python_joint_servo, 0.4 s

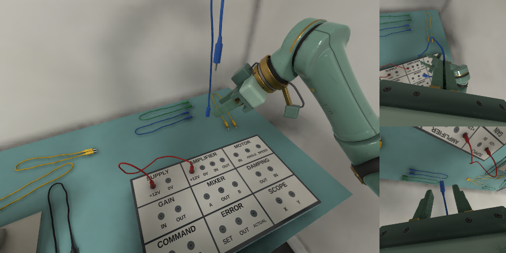R joints 66 36 -30 120 112 -117 44, 522 -131 258, 34 52 -79, -83 56 1, 40. L joints 133 1 -58 71 130 -120 -71, 498 -89 552, 43 -43 -80, -24 -90 36, 2. Torso joints 220. Base. Head -7 45. Camera 200 -10 524, 70 -9 -71, -12 -99 0
right.servo_j([1.155, 0.635, -0.525, 2.097, 1.956, -2.039, 0.768])
right.gripper.move(0.040)
left.servo_j([2.320, 0.011, -1.004, 1.236, 2.264, -2.094, -1.239])
left.gripper.move(0.002)
torso.move(0.220)
base.move(0.000, 0.000, 0.000)
head.move(-0.123, 0.793)

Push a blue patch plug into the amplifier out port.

right.servo_j([1.098, 0.525, -0.538, 2.023, 1.804, -2.018, 0.699])
left.servo_j([2.319, 0.011, -1.003, 1.237, 2.264, -2.093, -1.239])
left.gripper.move(0.000)
